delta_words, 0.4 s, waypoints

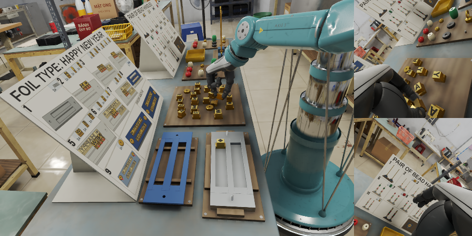R 78 60 954, 0 100 0, -92 0 38, 96, tips 15 -12 123, 21 106 124, 4 106 125. L 93 348 621, 0 100 0, 78 0 -63, 6, tips 15 -32 124, 16 -61 125, 6 -45 65. Base. Camera 379, -7 56 82, 99 13 0

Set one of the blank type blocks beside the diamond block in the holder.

L up 9 close 6t500494499i501506498m500500500 B500500500
